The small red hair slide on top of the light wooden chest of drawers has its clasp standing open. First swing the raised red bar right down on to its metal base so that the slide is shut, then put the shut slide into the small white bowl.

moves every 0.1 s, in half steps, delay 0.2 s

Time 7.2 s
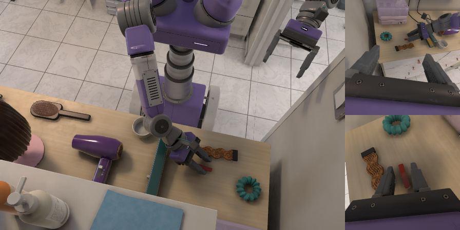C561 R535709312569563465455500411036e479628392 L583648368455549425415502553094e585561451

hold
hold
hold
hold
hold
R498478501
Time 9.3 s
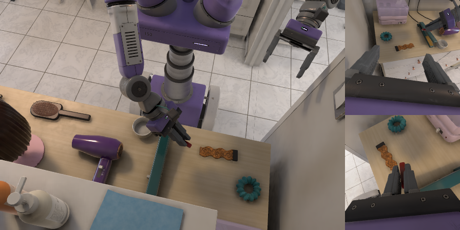C561 R514683325561571464448501414012e469596403 L583648368455549426415502553094e585561451

R415512553507508512500
R415524553510508513500
R422540549509508511500
R432552543506506510500
R451556530505504509500
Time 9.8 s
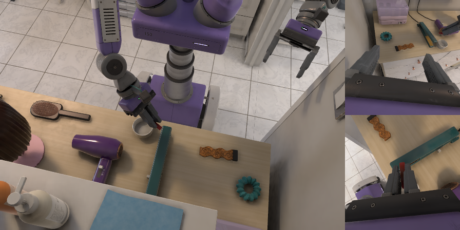C561 R491685340549579465442500419012e461585412 L583648368455549426415502553094e585561451

R470548520503504505500
R487528510
hold
hold
hold
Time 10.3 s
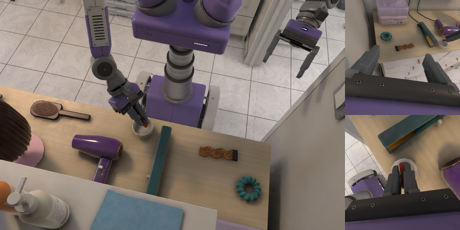C561 R481696346544583466439500421012e455588412 L583648368455549426415502553094e585561451

hold
R504522495
R508542493
R508544493
R507532496
R503528498
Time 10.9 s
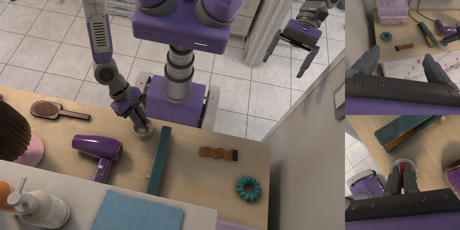C561 R483702345544583466439500421012e454591409 L583648368455549426415502553094e585561451

R502528499500500500500
R500520500
hold
hold
R498504501501500502514
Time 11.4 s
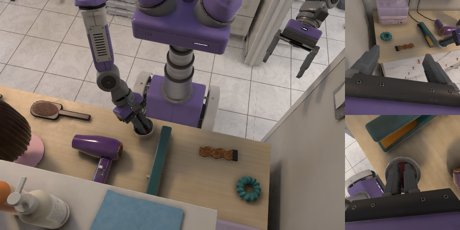C561 R483708344545583466439500421013e452597406 L583648368455549426415502553094e585561451

R498504501501500502506
hold
hold
hold
hold
R501496502
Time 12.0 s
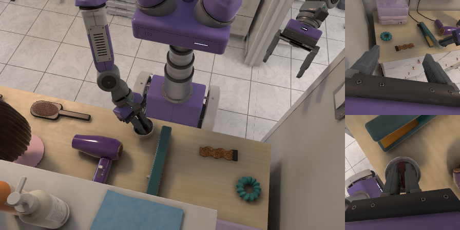C561 R483708345544583466439500421023e452597406 L583648368455549426415502553094e585561451

R499478503
R493458504499500498500
R485438511497500495500
R476428518496500493500
R470426524490500487500
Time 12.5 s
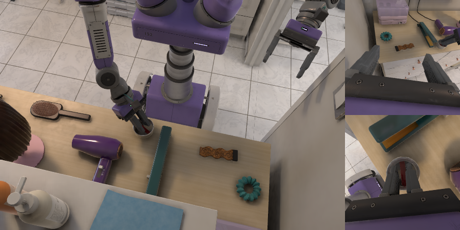C561 R482704345544583466439500421018e453594408 L583648368455549426415502553094e585561451

R466430526487500482500
R467444523489500485500e466472545
R476460518494498490500
R489480509497498495500
R497496502499500498500
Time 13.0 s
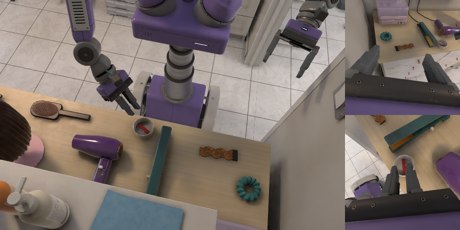C561 R474685351553574459439500421018e444583421 L583648368455549425415502553094e585561451

hold
hold
R500500500
hold
hold
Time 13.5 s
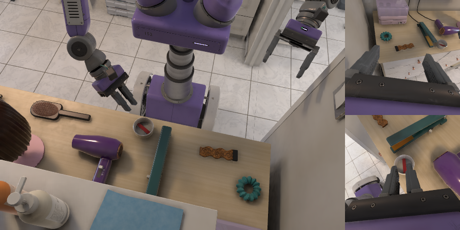C561 R473683352555572458439500421018e443582423 L583648368455549426415502553094e585561451

hold
hold
hold
hold
hold
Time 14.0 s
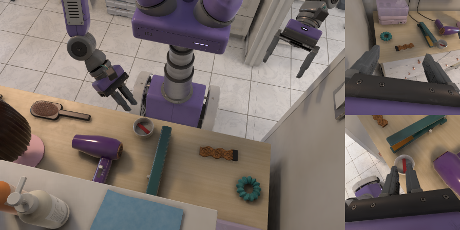C561 R473683352555572458439500421018e443582423 L583648368455549426415502553094e585561451

done
